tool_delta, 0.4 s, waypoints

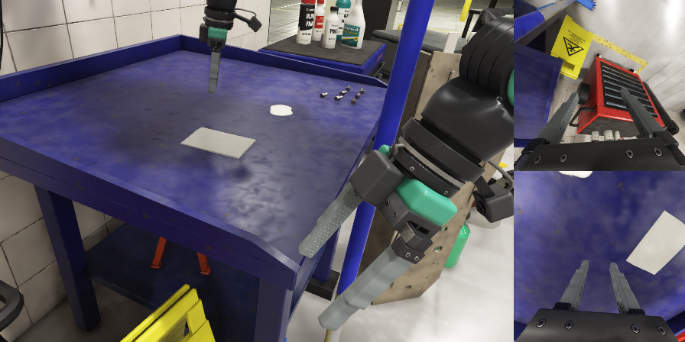R -90 279 873, -10 99 3, 2 3 -100, 40. L 80 272 256, -48 88 -5, 10 0 -99, 80. Base. Camera 1224, 3 51 86, 100 -6 0

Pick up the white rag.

R479596518501482529500 L500500500500500500500 B500500500
